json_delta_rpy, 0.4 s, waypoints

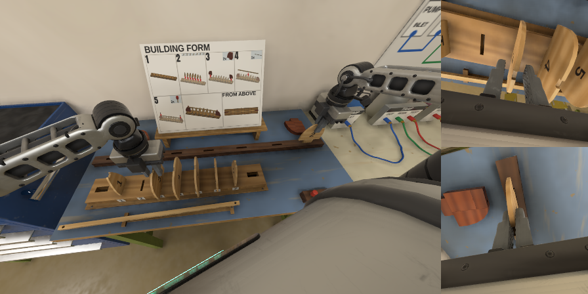R 325 -553 97, 0 0 -100, -95 32 0, 6. L 397 61 102, 0 0 -100, -33 -94 0, 28. Base. Head -25 52. Camera 109 -32 504, 56 -26 -78, -43 -91 0

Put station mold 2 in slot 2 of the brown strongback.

{"right": {"position": {"x": 15.9, "y": 51.8, "z": 38.8}, "rotation": {"roll": 0.0, "pitch": -0.2, "yaw": 7.2}, "grip": 0.00}, "left": {"position": {"x": -7.9, "y": 41.9, "z": 67.3}, "rotation": {"roll": -0.3, "pitch": 0.1, "yaw": 0.6}}, "base": {"forward": -0.2, "left": 0.0, "turn_left": 0.0}}
